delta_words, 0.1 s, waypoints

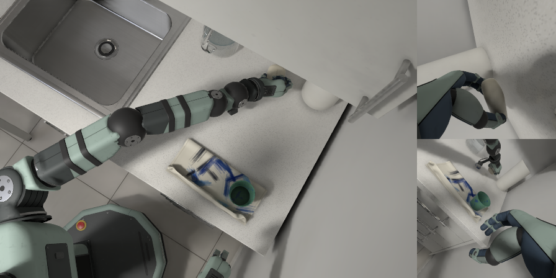R 8 912 -75, 0 100 0, 56 0 83, 37, tips 12 15 105, 20 64 105, 5 64 106, -8 34 55. L 200 1007 452, 23 61 76, -96 0 29, 48, tips 12 -8 104, 20 -70 105, 5 -68 105, -9 -36 47. Camera 1963, 0 97 26, 100 0 0

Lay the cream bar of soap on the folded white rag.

R left 1 open 1t500500500i500499500m500500500r500500500 L left 16 up 19 near 17 close 14t500486498i499507499m500506499r500500500
